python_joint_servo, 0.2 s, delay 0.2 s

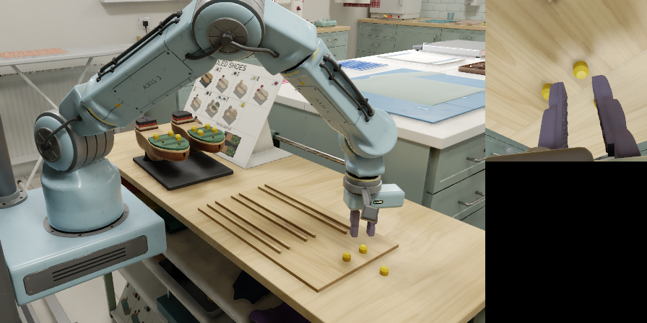R joints 66 52 37 97 -55 53 -85, 459 -369 815, -1 0 -100, 87 -49 -1, 22. Torso joints 480. Base. Camera -160 -842 1258, 55 75 -37, 80 -59 -1
arm.servo_j([1.158, 0.912, 0.640, 1.692, -0.967, 0.928, -1.477])
arm.gripper.move(0.022)
torso.move(0.480)
base.move(0.000, 0.000, 0.000)

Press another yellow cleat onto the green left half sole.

arm.servo_j([1.155, 0.933, 0.630, 1.666, -0.972, 0.926, -1.489])
